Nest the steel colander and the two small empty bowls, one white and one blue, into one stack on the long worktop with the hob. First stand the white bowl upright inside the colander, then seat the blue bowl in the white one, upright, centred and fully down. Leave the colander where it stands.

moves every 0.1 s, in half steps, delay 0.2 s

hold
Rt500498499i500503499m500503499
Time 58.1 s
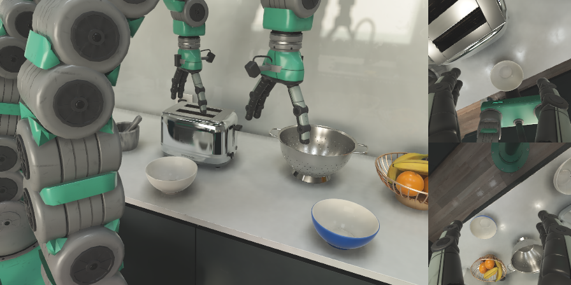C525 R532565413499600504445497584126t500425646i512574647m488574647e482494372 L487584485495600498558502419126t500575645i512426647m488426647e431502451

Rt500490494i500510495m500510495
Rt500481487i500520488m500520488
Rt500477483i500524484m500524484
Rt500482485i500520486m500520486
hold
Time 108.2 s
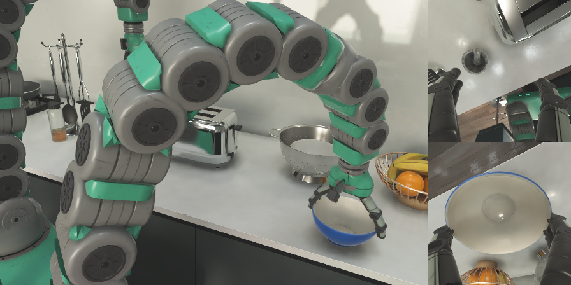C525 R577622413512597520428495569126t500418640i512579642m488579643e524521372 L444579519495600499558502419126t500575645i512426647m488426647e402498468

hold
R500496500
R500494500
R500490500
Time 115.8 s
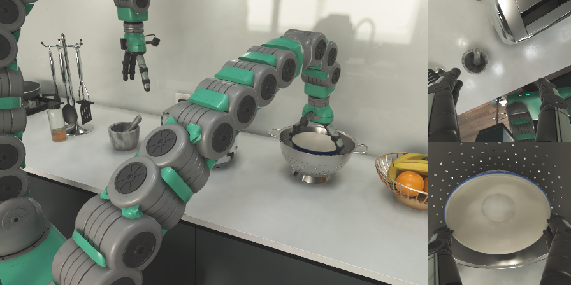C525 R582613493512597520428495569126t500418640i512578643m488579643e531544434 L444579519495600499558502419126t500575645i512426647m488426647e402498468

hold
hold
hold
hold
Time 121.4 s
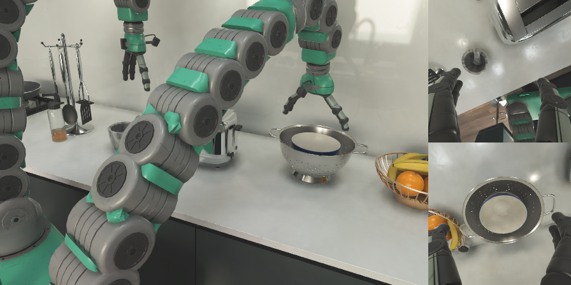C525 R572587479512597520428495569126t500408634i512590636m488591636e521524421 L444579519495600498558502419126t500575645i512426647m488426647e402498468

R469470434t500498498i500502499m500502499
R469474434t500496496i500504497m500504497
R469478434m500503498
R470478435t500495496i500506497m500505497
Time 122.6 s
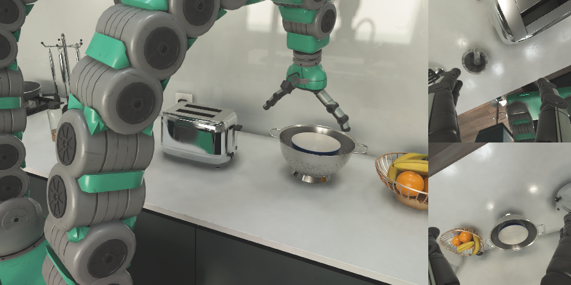C525 R554574443512597520428495569126t500398626i512603629m488603628e499502388 L444579519495600498558502419126t500575645i512426647m488426647e402498468

hold
hold
hold
hold
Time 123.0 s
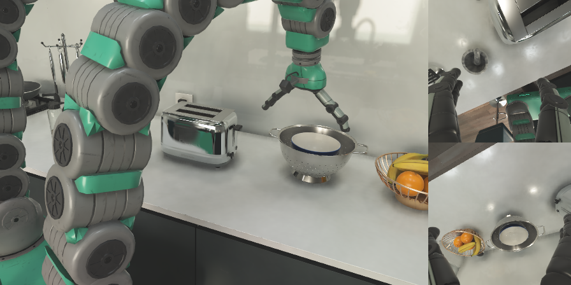C525 R554573441512597520428495569126t500398626i512603629m488603628e498501386 L444579519495600499558502419126t500575645i512426647m488426647e402498468

hold
hold
hold
hold
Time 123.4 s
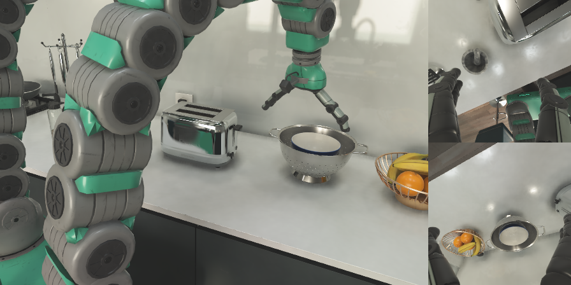C525 R554574441512597520428495569126t500398626i512603629m488603628e498501386 L444579519495600499558502419126t500575645i512426647m488426647e402498468

hold
hold
hold
hold
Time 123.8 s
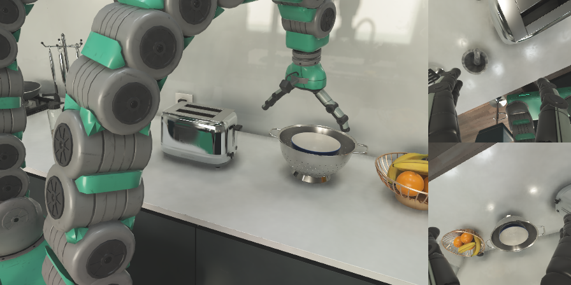C525 R554574441512597520428495569126t500398626i512603629m488603628e498501386 L444579519495600499558502419126t500575645i512426647m488426647e402498468

hold
hold
hold
hold
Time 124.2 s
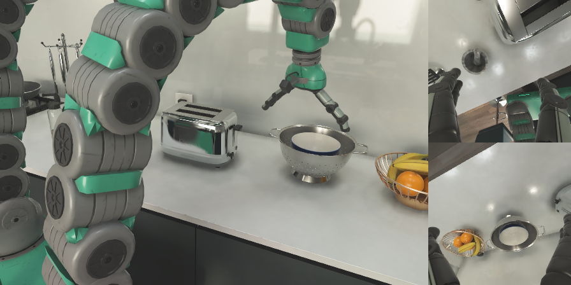C525 R554574441512597520428495569126t500398626i512603629m488603628e498501386 L444579519495600499558502419126t500575645i512426647m488426647e402498468

done
